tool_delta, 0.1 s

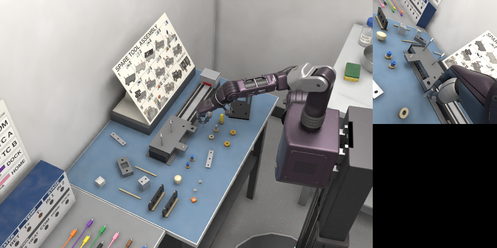R 47 1442 1273, -6 100 0, -100 -6 4, 0, tips 12 32 104, 13 47 105, 6 37 55, -8 35 49, -18 34 44. Base. Camera 2391, -1 75 66, 100 2 0

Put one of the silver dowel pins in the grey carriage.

R486557492499500508500t501508498i501492497m500500500r500499501l500500500 B500500500
